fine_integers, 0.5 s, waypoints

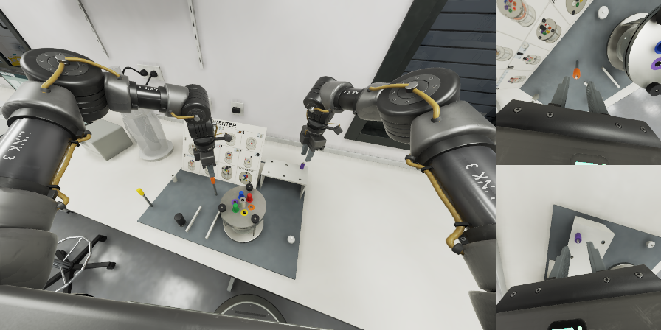R 677 -187 202, 0 0 -100, -96 -29 0, 32. L 560 201 192, 0 0 -100, -93 -36 0, 32. Base. Camera 130 8 683, 69 7 -72, 10 -99 0
67676,-18657,20166,-25197,18710,-17,3235,55955,20060,19182,-25823,17812,-3,3242,0,0,0

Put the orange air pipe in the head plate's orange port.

67694,-18642,20158,-25197,18711,-22,3235,56400,20160,13918,-25824,17813,0,3242,2,0,-3
